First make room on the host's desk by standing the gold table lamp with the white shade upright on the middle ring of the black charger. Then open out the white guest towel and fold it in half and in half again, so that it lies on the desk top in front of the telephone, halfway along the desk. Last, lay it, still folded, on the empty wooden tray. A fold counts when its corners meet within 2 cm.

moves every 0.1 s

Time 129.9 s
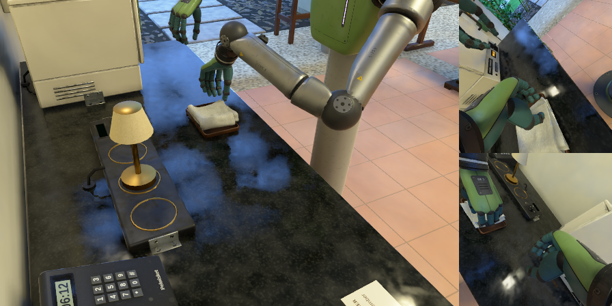C536 R466606558500600501435501424031t515524624i521569625m504570625r488569621l472572609e504564658 L493634511501599488547489412031t515476624i521430625m504430625r487429622l473428609e564609446

hold
L500500499
hold
hold
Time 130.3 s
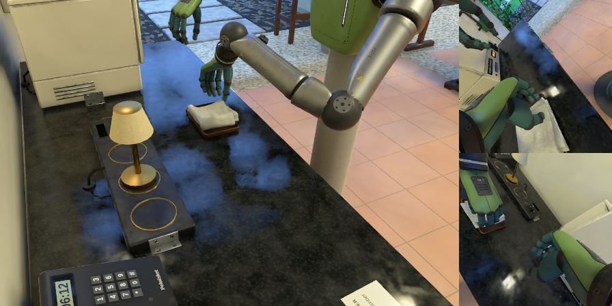C536 R466606558500600501435501424031t515524624i521569625m504570625r488569621l472572609e504564658 L493634511501599488547489412031t515476624i521430625m504430625r487429622l473428609e564609446

L499506499
L499511499
L499513499
L499512499
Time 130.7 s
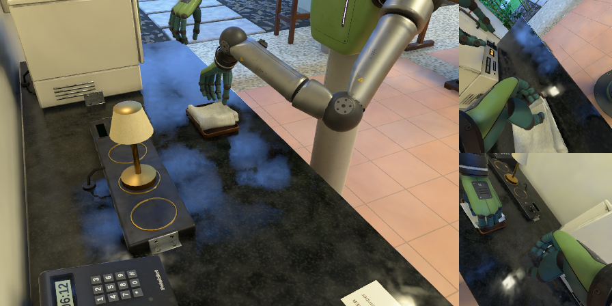C536 R466606558500600501435501424031t515524624i521569625m504570625r488569621l472572609e504564658 L492637511501599488547489412031t515476624i521430625m504430625r487429622l473428609e565610446

L499508499
hold
hold
hold
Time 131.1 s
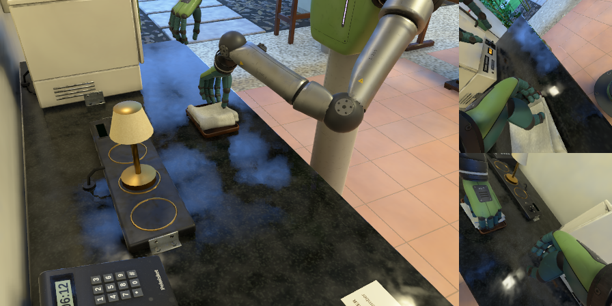C536 R466606558500600501435501424031t515524624i521569625m504570625r488569621l472572609e504564658 L492640511501599488547489412031t515476624i521430625m504430625r487429622l473428609e565611446

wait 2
L500501500
hold
L500502500
hold
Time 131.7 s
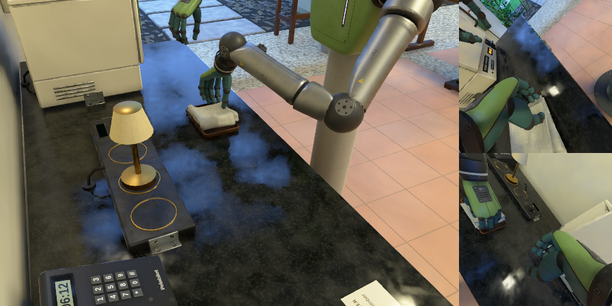C536 R466606558500600501435501424031t515524624i521569625m504570625r488569621l472572609e504564658 L492640511501599488547489412031t515476624i521430625m504430625r487429622l473428609e566611446

hold
hold
L500501500500502500500t500495500i500504500m500504500r500505500l500505500
L499501501500504500500
L498501501500505500500i500504500m500504500r500505500l500505500
